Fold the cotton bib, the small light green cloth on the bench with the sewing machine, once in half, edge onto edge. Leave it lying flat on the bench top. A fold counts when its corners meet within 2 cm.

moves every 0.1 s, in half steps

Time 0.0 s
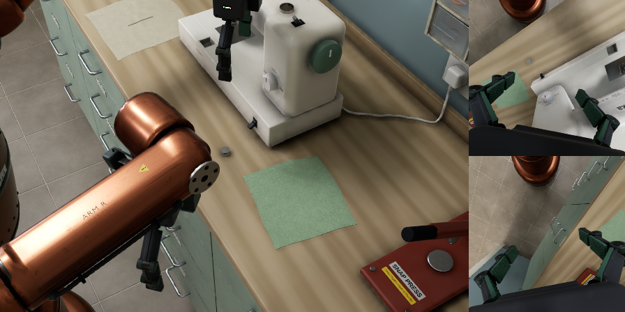C548 R474698379500600500527500596138e415642316 L499696493500600500527500596138e430644548

L498500499500500500460
L497502482500496500460
L490504455501490498460
L492512418500482497460
L498520387500476497460
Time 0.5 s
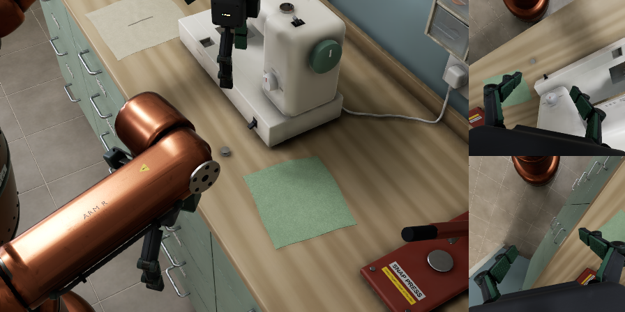C548 R475698379500600500527500596138e415642317 L498697487501600500522500598111e431644547

L516532368500472497460
L533544363500470497460
L555554369501468496462e582518407
L568560377499468494500
L579568389499468494500
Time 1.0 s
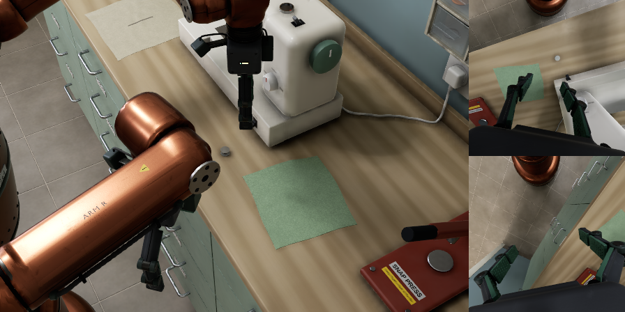C548 R475699379500600500527500596138e415642317 L506706463502600501502499600066e445647532

L587574398499468494500
L594584409499468494500
L596592419499468494500
L593602429499468494500e549550400
L585612441499468494500
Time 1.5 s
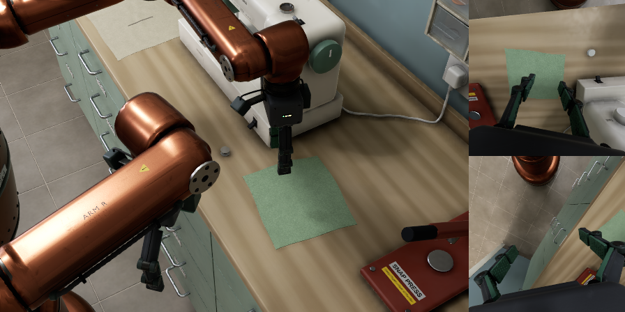C548 R475699379500600500527500596138e415642317 L523722446504600502481499598060e458655512

L571612455501470493500
L551606473501474493500
L531580484499482494500
hold
L506522499498496496500
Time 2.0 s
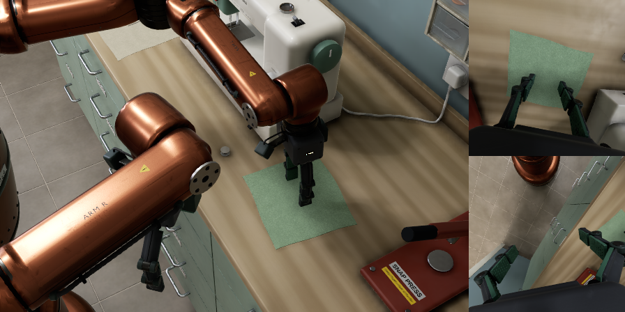C548 R475699379500600500527500596138e415642317 L531738441505600502468499595060e462664501

R497498500
hold
hold
L500500500500500500476
L500500497
L499504494
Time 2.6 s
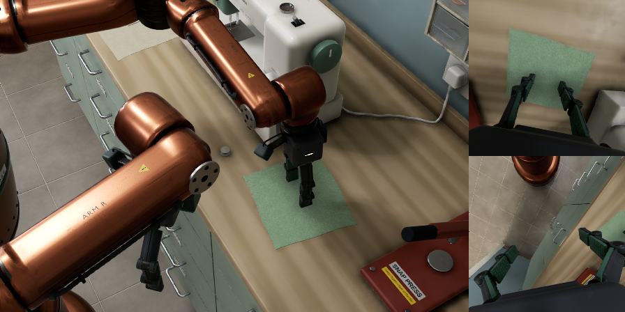C548 R474698379500600500527500596138e415642316 L531739441507600502468500595060e462665501

L499508492500498500500
L499510489
L498512490
L498512493
L500514497
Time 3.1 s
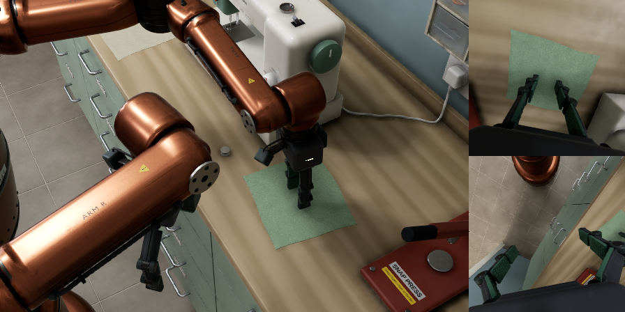C548 R474698379500600500527500596138e415642316 L531741439506600502467500594039e463666500

L500516500
L500516500
L500516500
L500516500
L499516502
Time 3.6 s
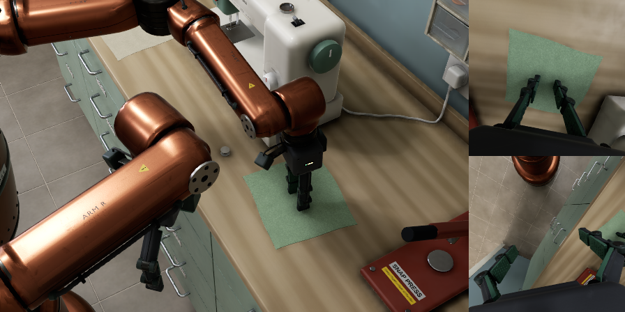C548 R474698379500600500527500596138e415642316 L531743439507600502467500594036e463667500

L500498500
hold
hold
hold
L497500500
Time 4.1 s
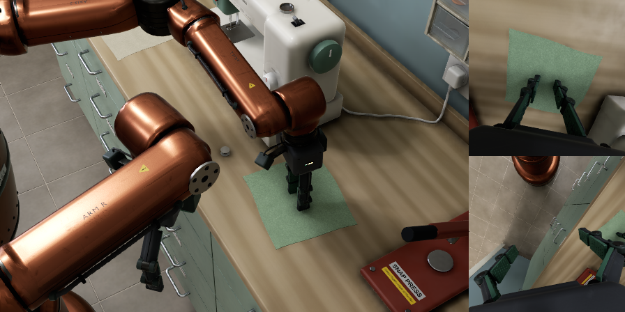C548 R474698379500600500527500596138e415642316 L531743439506600502467500594036e463667500

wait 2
L499504502
L499506502500500500495
hold
L499508502500500500490
hold
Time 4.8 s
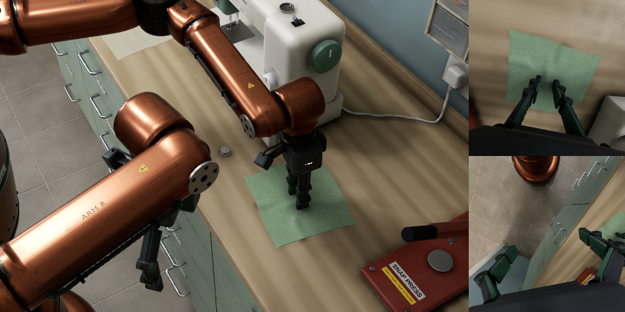C548 R474698379500600500527500596138e415642316 L531743439507600502467500594026e463667500

L500506500500500500492
hold
L500502500
L498496499
L500488500
L500482500
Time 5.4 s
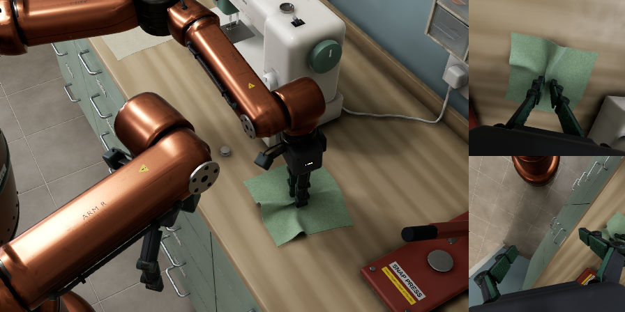C548 R474699379500600500527500596138e415642316 L531743439506600502467500594018e463667500

L500478500
L497484500500498500500
L497492500500498500532
hold
L500498500
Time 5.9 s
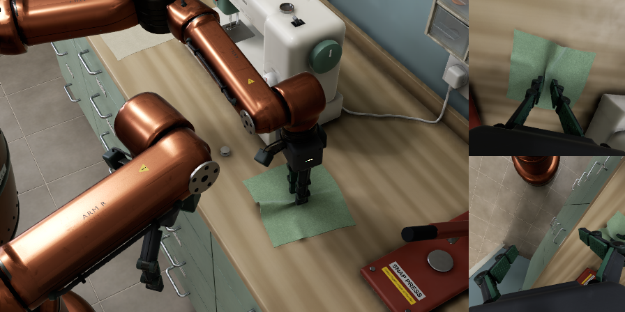C548 R474698379500600500527500596138e415642316 L531741439506600502466500594024e463666500

hold
hold
hold
hold
hold
hold
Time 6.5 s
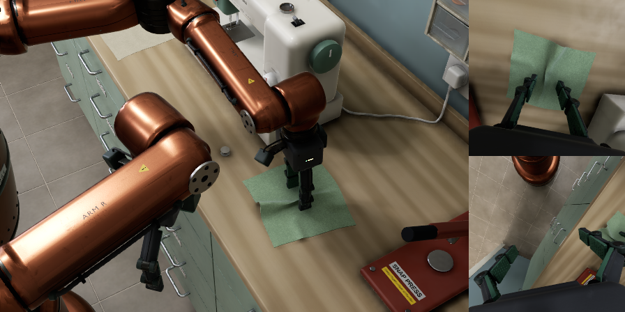C548 R474698379500600500527500596138e415642316 L531740439506600502466500594050e463666500

L510502501498502506500
L518508500495502512500
L518514500494502513500
L511520499
L503518500
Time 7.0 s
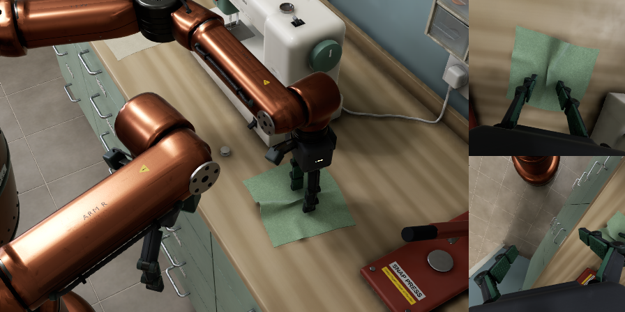C548 R475699379500600500527500596138e415642316 L534743439500600500467500594050e464668496

L500514500
hold
L500508500501500498493
hold
L500506500500500500490
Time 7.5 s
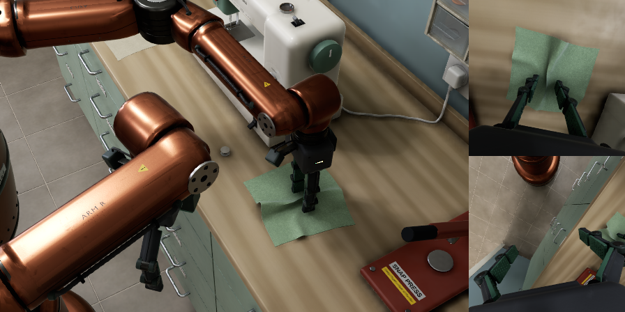C548 R474698379500600500527500596138e415642316 L534743439501600500467500594043e464669495

L499508502500500500490
L499508502500498500490
L499506502500498500490
L497506500500498500490
L497504500500500500490
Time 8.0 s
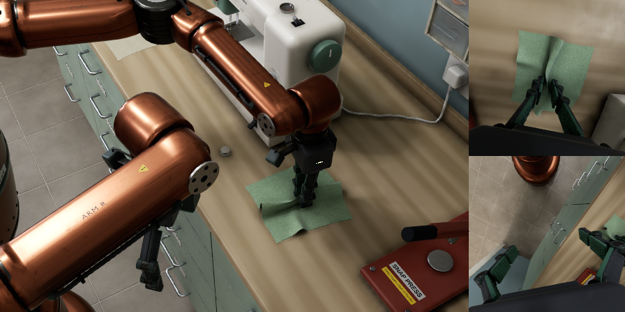C548 R474698379500600500527500596138e415642316 L534743439501600500466500594017e464669495

L497502500500500500491
L499500502500500500492
L499496502500500500494
hold
L500494500500500500495
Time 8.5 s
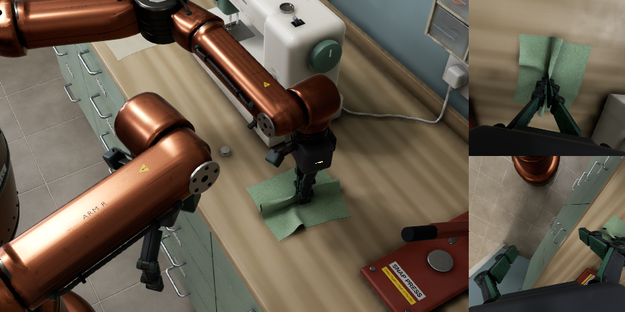C548 R474698379500600500527500596138e415642316 L534743439501600500467500594003e464669496

hold
hold
hold
hold
L480470512506502502500
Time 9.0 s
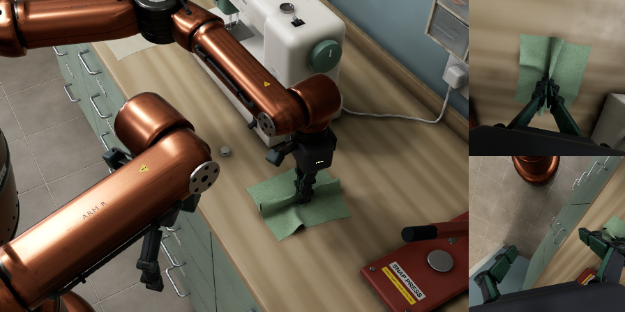C548 R474698379500600500527500596138e415642316 L534743439501600500467500594002e464669495

L461440519511502506500e495458519
L448414503516504508500e495444503
L445406475521504509500e500440466
L459424437522504511500
L476446407524502509500
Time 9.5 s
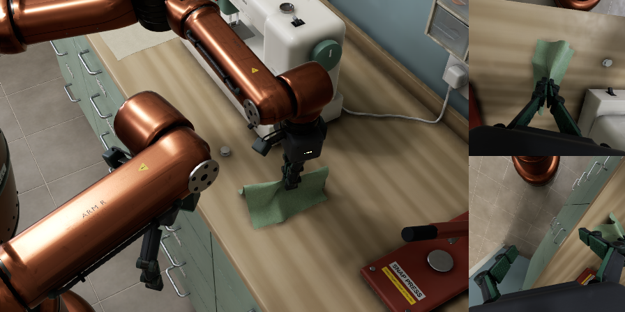C548 R474698379500600500527500596138e415642316 L526730438497600509469491595002e463661494

L496474395520500507500
L511498392517500501500
L519528402515500497500
L523556410514500493500
L523574423514500493500
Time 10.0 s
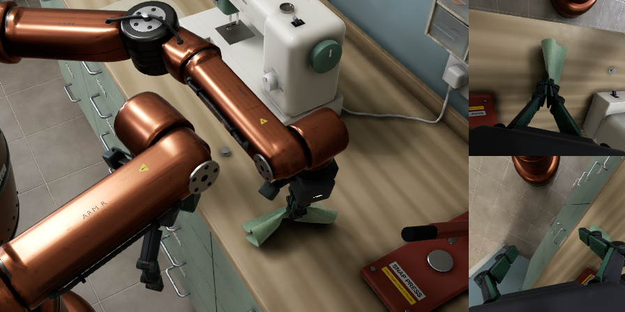C548 R474698379500600500527500596138e415642317 L528731418495598521469479593002e464663465

L521582431515500492500
L515566450
hold
hold
hold
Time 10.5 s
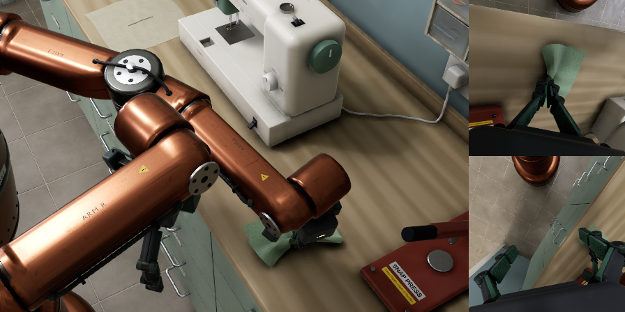C548 R474698379500600500527500596138e415642316 L530741410498596526468474591002e458672444

L500502500501500498500
hold
hold
L499500502
hold
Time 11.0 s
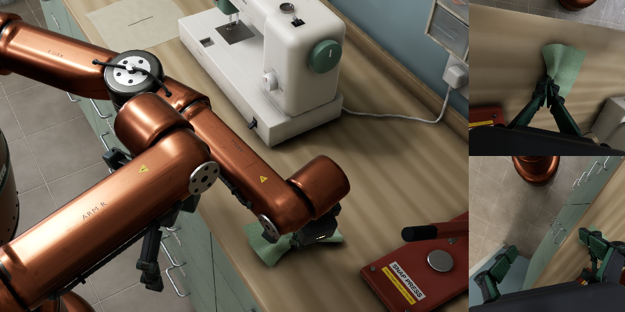C548 R474698379500600500527500596138e415642316 L530741410498596527468474591002e457672443

L502494501497500500500
L500476500488500498500
L501452498478500498500e531452601
L501426496467500496500e538438623
L504410493463500498500e526438610
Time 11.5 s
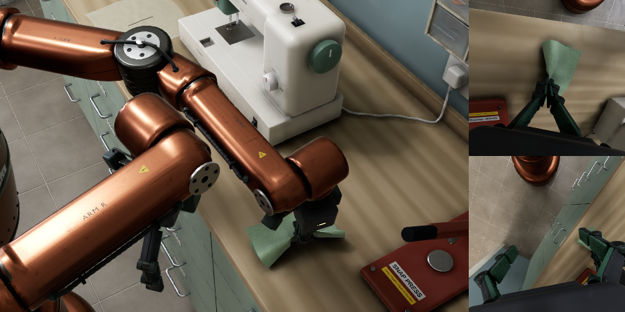C548 R475698379500600500527500596138e415642316 L531735410500599517468484593002e461668454

L504406485464498499500e514444580
L505412481470498501500
L506428484479498501500
L505444488
L502464494493500499500
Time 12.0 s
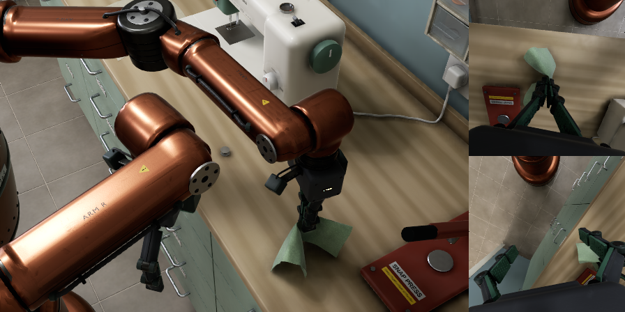C548 R474699379500600500527500596138e415642316 L532721407500600501467499594002e463659464

hold
hold
hold
hold
hold
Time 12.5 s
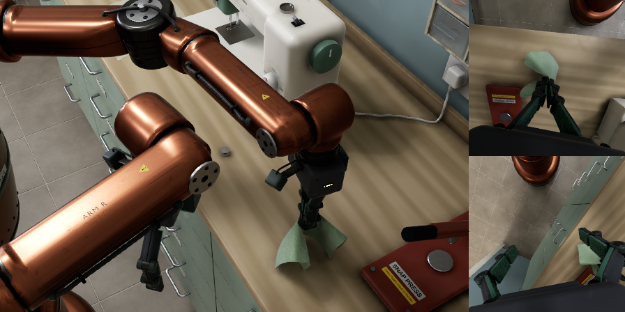C548 R474698379500600500527500596138e415642316 L532719407500600500467500594002e463658464

hold
hold
hold
hold
hold
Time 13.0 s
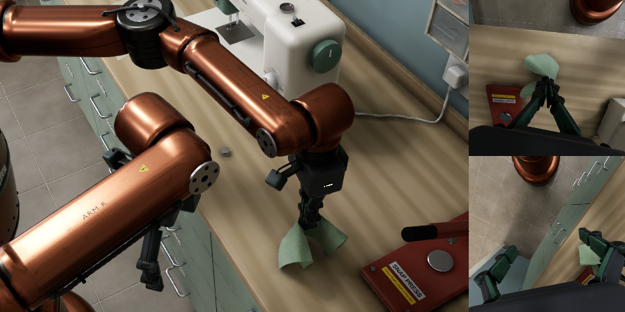C548 R474698379500600500527500596138e415642316 L532719407500600500467500594002e463658464

hold
hold
hold
hold
hold
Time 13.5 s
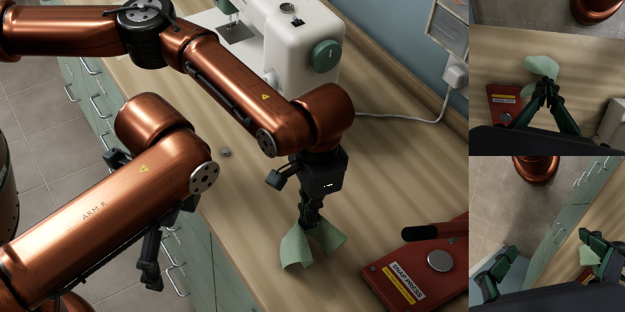C548 R474698379500600500527500596138e415642316 L532719407500600500467500594002e463658464

hold
hold
hold
hold
hold
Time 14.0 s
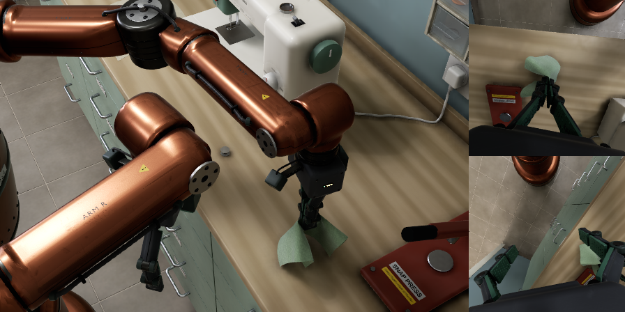C548 R474698379500600500527500596138e415642316 L532719407500600500467500594002e463658464

hold
hold
hold
hold
hold
hold
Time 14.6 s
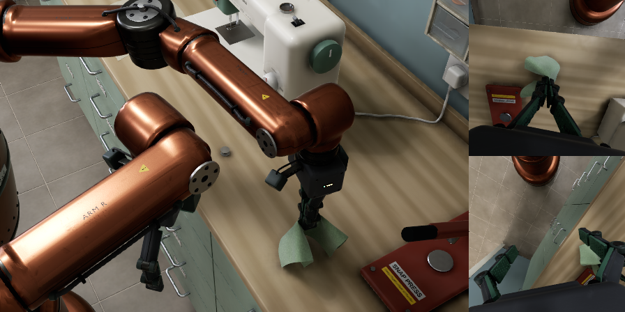C548 R474698379500600500527500596138e415642316 L532719407500600500467500594002e463658464

hold
hold
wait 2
L498514499
L498528499499500502500
L496542502
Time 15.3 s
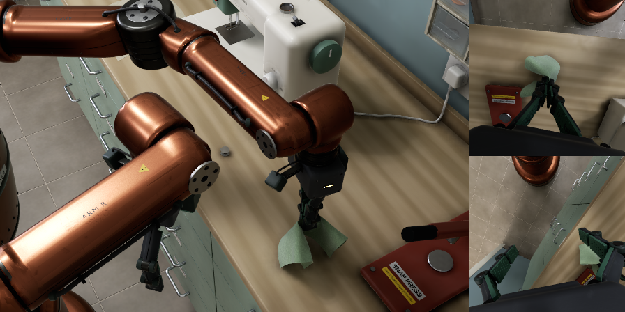C548 R474698379500600500527500596138e415642316 L532721407500600500467500594002e463659464

L494548511497500500500
L489546529494500498500
L483538551488500495500
L475530573482500493500
L468524588477500494500e494506680
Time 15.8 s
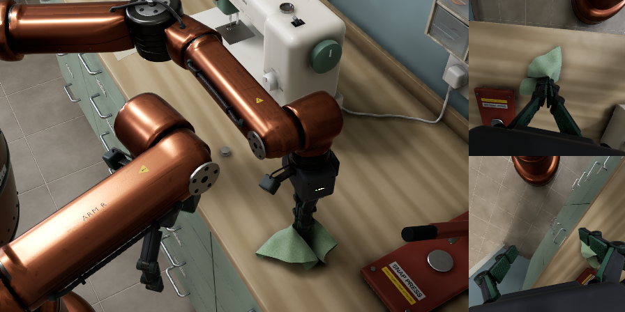C548 R474698379500600500527500596138e415642316 L530728411501600498467503594002e465663478

L465526596472500493500
L462530596470500493500
L463542591468500492500
L467550584468500492500
L472552571471500491500
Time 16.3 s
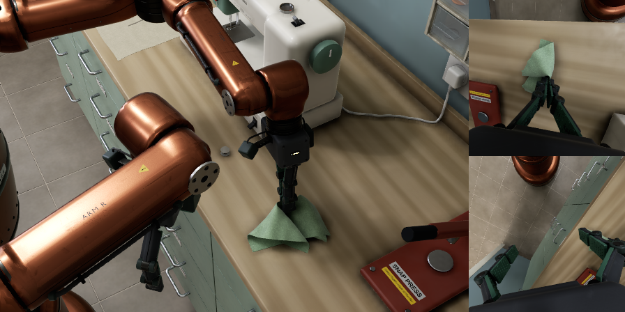C548 R474698379500600500527500596138e415642316 L524735429508597479468523592002e460666511

L480546556475500492500
L486532535
L492518519490500497500
hold
hold
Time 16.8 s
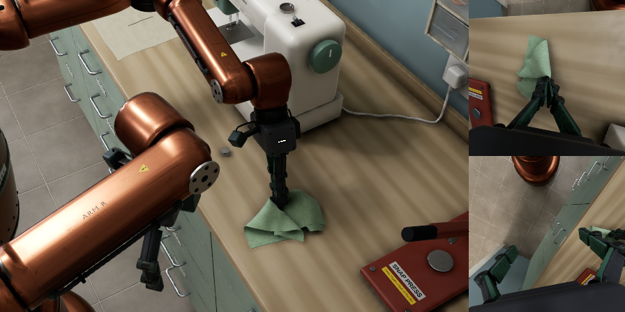C548 R474698379500600500527500596138e415642316 L521741436511594468469534589002e454670524

hold
hold
L495486488511498496500
L491472477524496494500
L487460466533494488500e525460445
